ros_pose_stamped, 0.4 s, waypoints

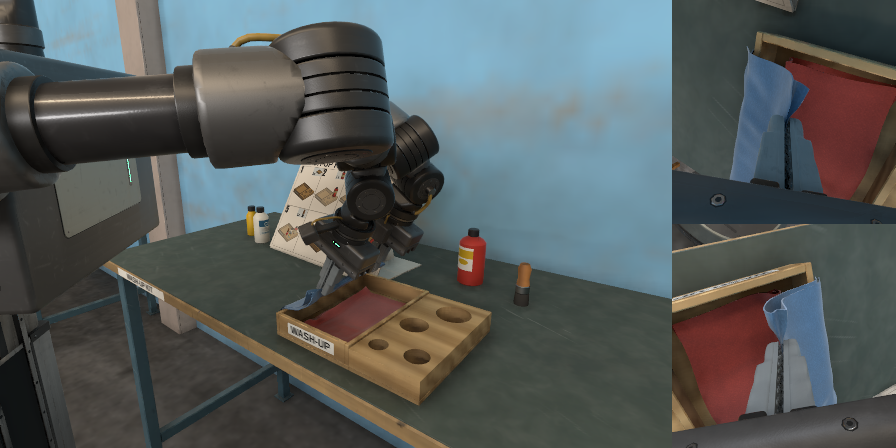R 441 93 100, -33 31 -89, -65 61 46, 3. L 538 195 100, -33 31 -89, 65 -61 -45, 2. Base. Camera 437 -580 401, 3 96 -27, 100 -4 -2
right_pose: {position: {x: 0.4415, y: 0.0927, z: 0.1002}, orientation: {x: 0.387, y: -0.892, z: -0.216, w: 0.091}}
right_gripper: {position: 0.0025}
left_pose: {position: {x: 0.5385, y: 0.1948, z: 0.0999}, orientation: {x: -0.893, y: -0.385, z: 0.092, w: 0.214}}
left_gripper: {position: 0.0025}
base: {forward: 0.0000, left: 0.0000, turn_left: 0.000}

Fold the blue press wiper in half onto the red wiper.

right_pose: {position: {x: 0.4603, y: 0.0743, z: 0.0735}, orientation: {x: 0.390, y: -0.900, z: -0.178, w: 0.077}}
right_gripper: {position: 0.0030}
left_pose: {position: {x: 0.5588, y: 0.1775, z: 0.0738}, orientation: {x: -0.900, y: -0.390, z: 0.077, w: 0.180}}
left_gripper: {position: 0.0026}
